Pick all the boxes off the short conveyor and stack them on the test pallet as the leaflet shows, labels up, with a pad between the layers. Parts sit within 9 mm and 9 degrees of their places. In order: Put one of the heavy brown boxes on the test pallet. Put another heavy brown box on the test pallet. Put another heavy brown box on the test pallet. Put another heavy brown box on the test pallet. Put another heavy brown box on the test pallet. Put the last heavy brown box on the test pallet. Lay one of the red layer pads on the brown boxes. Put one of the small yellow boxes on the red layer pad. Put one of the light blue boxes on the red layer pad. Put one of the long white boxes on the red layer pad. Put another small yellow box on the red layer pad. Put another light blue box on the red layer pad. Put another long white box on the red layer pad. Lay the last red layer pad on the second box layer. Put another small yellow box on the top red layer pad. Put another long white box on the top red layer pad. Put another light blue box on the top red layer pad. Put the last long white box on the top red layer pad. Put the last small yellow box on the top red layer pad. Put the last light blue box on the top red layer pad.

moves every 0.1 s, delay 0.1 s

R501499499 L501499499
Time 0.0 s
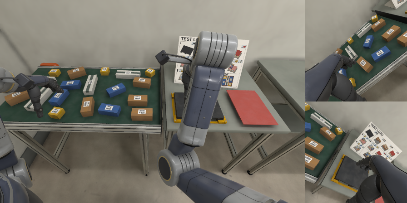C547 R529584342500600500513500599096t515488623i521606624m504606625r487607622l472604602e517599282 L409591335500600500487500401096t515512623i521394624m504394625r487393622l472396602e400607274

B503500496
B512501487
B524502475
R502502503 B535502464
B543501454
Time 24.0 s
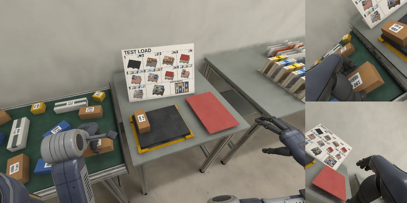C547 R600616314478571567478429567096t515488623i521606624m504606625r487607622l472604602e552629257 L447625315500600501520501402050t515487624i521422625m504422625r488422622l473425609e450633240

L511501508499510500500t500489499
L514499512501511499500t500490499i500506499
L519499514501514499500t500491499
L522498516500516500500t500492499i500505499
L522498516500517500500
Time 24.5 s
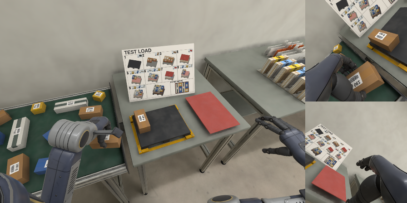C547 R601615314478571567478429567096t515488623i521606624m504606625r487607622l472604602e553629257 L454625320500600499500499400050t515487625i521422626m504422625r488422622l473426609e429631247

L522498517501517499500t500490499
L523498516501517499500t501489499i499506500
L523498516500517500500t501488499l500501500
L523498517500517500500i500507499
L523498517501517499500t500489499i500506499
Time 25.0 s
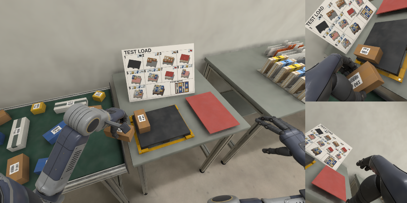C547 R601615314478571567478429567096t515488623i521606624m504606625r487607622l472604602e553629257 L467625329499600499468499405050t515487624i521422626m504422625r488422622l473426609e418625262

L523499516501517499500t500490499
L523500516501517500500t500491499e494486526
L524500517500517500500
L523499517500517500500
L523499517501517499500
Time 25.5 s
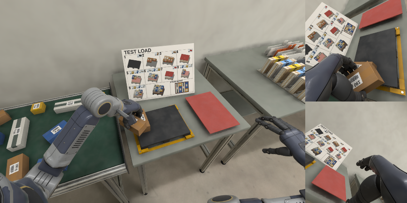C547 R601615314478571567478429567096t515488623i521606624m504606625r487607622l472604602e553629257 L481625340499600499437498422050t515487624i521422626m504422625r488422622l473426609e415615280

L523499516501517499500t500489499
L523498516501517500500
L522497516500517500500
L522498516500517499500
L522499516501517499500
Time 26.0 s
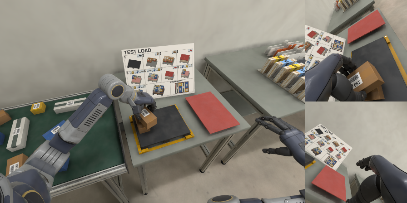C547 R601615314478571567478429567096t515488623i521606624m504606625r487607622l472604602e553629257 L493625348499600499417498444050t515487624i521422626m504422625r488422622l473427609e418609291

L521501516501516500500
L519504514500514500500
L514513509500510499500
L508520505501506499500
L503521501e502504497
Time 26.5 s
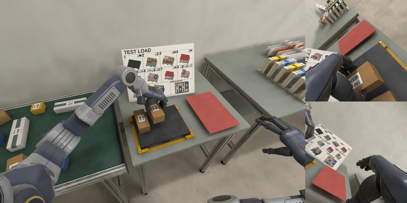C547 R600615314478571567478429567096t515488623i521606624m504606625r487607622l472604602e552629256 L503628356499600499405499469050t515487624i521422626m504422625r488422622l473427609e426602301

L500516500
L498511499
L499507499
hold
hold
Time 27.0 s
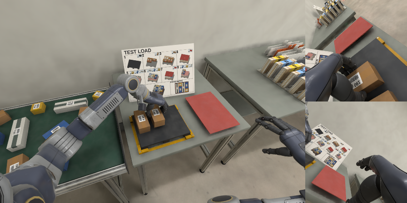C547 R600615314478571567478429567096t515488623i521606624m504606625r487607622l472604602e553629256 L504636357499600500404499471050t515487624i521422626m504422625r488422622l473427609e427605299

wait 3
L499498499
hold
hold
L501502498
L502506497
L502508498
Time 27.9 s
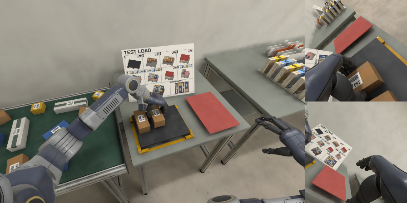C547 R600615314478571567478429567096t515488623i521606624m504606625r487607622l472604602e553629256 L505637357499600500404499471050t515487624i521422626m504422625r488422622l473427609e427605299

L501507499
hold
Lt499490499m501503499
hold
hold
L500500499t500495500i500503500m500501500
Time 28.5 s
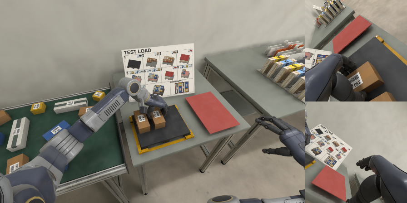C547 R600615314478571567478429567096t515488623i521606624m504606625r487607622l472604602e553629256 L505640357499600500404499471050t515487624i521422626m505422625r488422622l473427609e427606298

Lt501500500i500499500m499500500r500501500
Lt500501500i500498500m500498500r500498500l500498500
Lt500502500i500497500m500497500r500497500l500497500
Lt500503500i500497500m500496500r500496500l500496500
Lr500497500l500497500
Lt500501500i500497500r500497500l500496500
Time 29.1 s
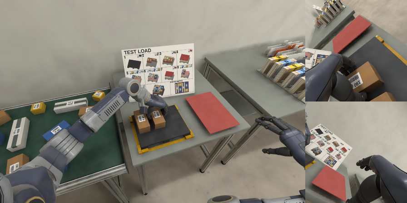C547 R600615314478571567478429567096t515488623i521606624m504606625r487607622l472604602e553629256 L505640357499600500404499471057t515490625i521419626m504418625r487419622l473423609e427606298

Lt500499500i500498500l500493500
Li500499500r500499500l500493500
hold
Lt500499500
hold
